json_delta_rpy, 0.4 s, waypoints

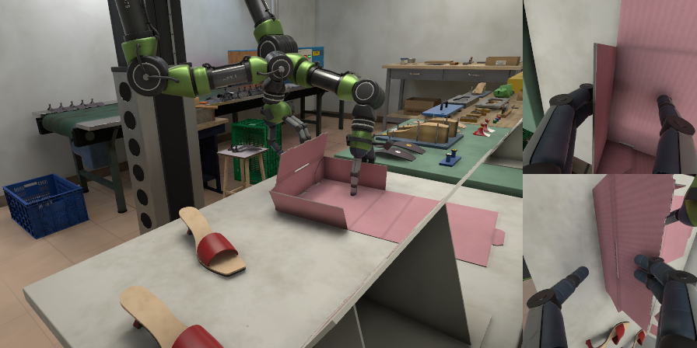R 407 38 925, 47 0 -88, 88 1 47, 64, tips 0 -39 145, 12 42 147, -12 42 147. L 579 156 837, 1 28 -96, 0 -96 -28, 73, tips 0 78 144, 12 -12 146, -12 -12 147. Base. Camera 924 -817 1213, -56 76 -34, 81 58 -4

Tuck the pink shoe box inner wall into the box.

{"right": {"position": {"x": -11.8, "y": 0.0, "z": -2.8}, "rotation": {"roll": 0.2, "pitch": -0.7, "yaw": 0.1}, "grip": 0.49, "thumb": {"thumb_x": 0.0, "thumb_y": -0.1, "thumb_z": 0.4}, "index": {"index_x": 0.0, "index_y": -3.5, "index_z": 0.0}, "middle": {"middle_x": 0.0, "middle_y": -2.1, "middle_z": 0.0}}, "left": {"position": {"x": -1.8, "y": 2.0, "z": -7.9}, "rotation": {"roll": -0.4, "pitch": 0.4, "yaw": 0.0}, "grip": 0.46, "thumb": {"thumb_x": 0.0, "thumb_y": -3.6, "thumb_z": 1.3}, "index": {"index_x": 0.0, "index_y": 2.1, "index_z": -0.8}, "middle": {"middle_x": 0.0, "middle_y": 2.0, "middle_z": -0.3}}, "base": {"forward": -0.1, "left": 0.0, "turn_left": 0.0}}
